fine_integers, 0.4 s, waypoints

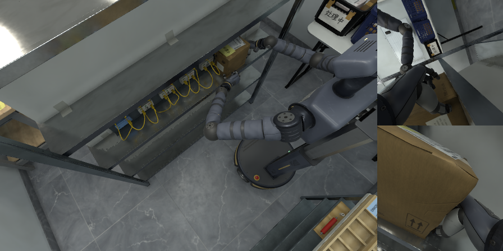R 652 -105 933, 14 27 -95, 98 11 17, 32, tips 15 14 124, 15 80 125, 6 44 75, -10 40 66, -21 39 60. L 569 53 929, 83 -44 -35, 47 88 0, 50, tips 16 -1 124, 15 -89 126, 7 -44 74, -10 -40 66, -21 -39 60. Base. Camera 44 673 2026, 34 -15 -93, -57 -81 -8
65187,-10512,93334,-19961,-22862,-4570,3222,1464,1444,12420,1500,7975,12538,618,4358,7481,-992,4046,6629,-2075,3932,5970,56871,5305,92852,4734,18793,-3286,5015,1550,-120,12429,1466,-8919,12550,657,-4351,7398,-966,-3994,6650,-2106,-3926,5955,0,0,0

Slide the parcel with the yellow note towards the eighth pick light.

64913,-8888,93278,-19724,-22941,-4595,2882,1754,1426,12428,1848,7205,12512,618,4433,7429,-998,4068,6625,-2120,3934,5980,56962,5666,93042,4909,18693,-3441,3289,1052,-2011,12429,1494,-8875,12545,574,-4329,7361,-967,-3993,6652,-2121,-3929,5885,-3,0,0
